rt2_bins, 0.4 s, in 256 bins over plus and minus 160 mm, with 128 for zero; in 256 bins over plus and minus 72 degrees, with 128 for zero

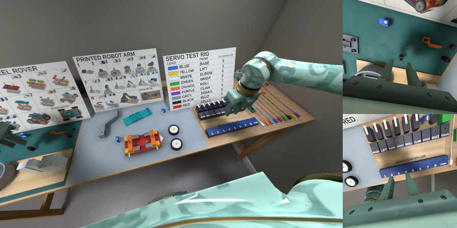R 382 -355 141, 0 0 -100, 2 -100 0, 31. L 489 577 72, 0 0 -100, 3 -100 0, 34. Base. Camera 133 -18 535, 60 -15 -78, -24 -97 0

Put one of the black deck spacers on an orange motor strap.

0 128 128 128 128 128 128 184 128 128 121 128 128 128 177 128 128 128
